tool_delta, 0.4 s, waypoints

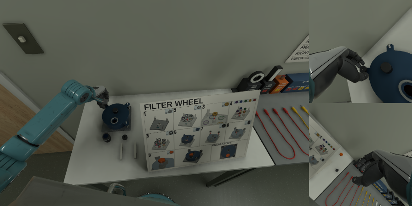R 507 277 259, 0 100 0, -21 0 98, 34, tips 15 22 125, 24 72 125, 6 71 125. L -249 551 428, 1 100 0, -1 0 -100, 27, tips 15 -26 124, 24 -68 125, 6 -68 126. Base. Head 10 52. Camera 620, 0 79 61, 100 0 0

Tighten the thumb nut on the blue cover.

R500500500t500500500i500500500m500500500 L500500501500499397501t500501500i500500500m500500500
